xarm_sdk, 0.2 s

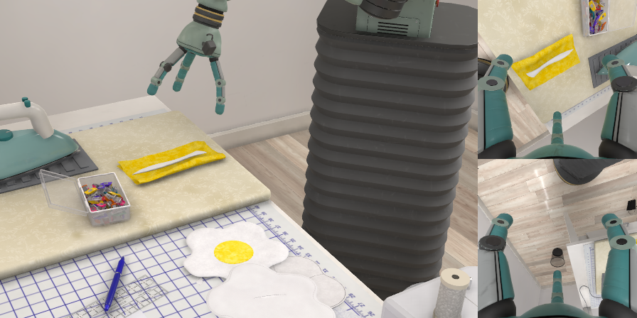R 453 4 267, 0 0 -100, 0 100 0, 142, tips 0 -82 147, 71 41 147, -71 41 147. L 407 495 173, 22 32 -92, 51 77 39, 142, tips 0 82 146, 71 -41 146, -71 -41 147. Camera -40 1793 797, 21 -84 -49, -97 -26 3
right.set_servo_cartesian([452.6, 4.0, 266.9, -180.0, -0.1, 180.0])
right.set_gripper_position(850)
right.move_thumb(0.0, -81.8, 146.7)
right.move_index(70.7, 40.8, 146.7)
right.move_middle(-70.7, 40.8, 146.7)
left.set_servo_cartesian([407.0, 495.3, 172.6, 157.0, 0.0, 146.3])
left.set_gripper_position(850)
left.move_thumb(0.0, 81.7, 146.1)
left.move_index(71.1, -40.8, 146.4)
left.move_middle(-70.9, -41.1, 146.6)

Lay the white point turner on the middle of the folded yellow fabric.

finish()
